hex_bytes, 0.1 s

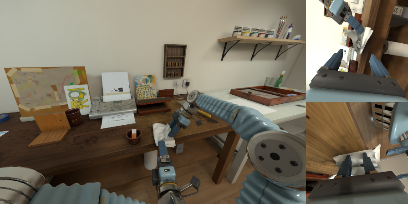R 93 371 448, -53 84 -3, 6 0 -100, 36. L 34 368 314, -8 0 100, 0 100 0, 81. Camera 390, 0 40 92, 100 0 0

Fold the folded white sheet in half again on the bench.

8047FF7FD7D78167C89EF8547FA82C800800800393
